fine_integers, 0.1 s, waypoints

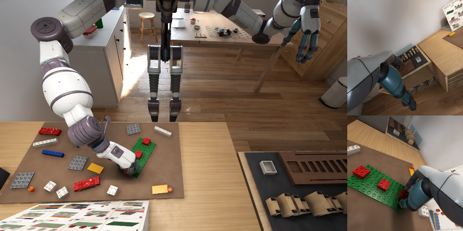R 816 -187 42, 1 0 -100, 45 89 0, 16, tips 21 34 153, 23 85 155, 9 55 82. L 455 544 411, 0 0 -100, -100 0 0, 119, tips 21 13 152, 30 -130 154, 6 -130 154. Base. Camera 1140 -51 748, -66 9 -74, 6 100 6
81568,-18727,4237,7316,30465,-15,1554,2111,3362,15339,2296,8454,15457,886,5457,8227,45478,54416,41118,22201,-22221,16,11900,2136,1349,15194,2989,-12961,15359,574,-13013,15447,0,0,0

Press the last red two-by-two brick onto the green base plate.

81557,-18742,6233,7175,30465,-27,1617,2112,3161,15340,2298,8469,15425,881,5456,8298,45542,54429,41124,22215,-22220,0,11900,2137,1349,15194,2989,-12961,15359,574,-13013,15447,-41,-65,0
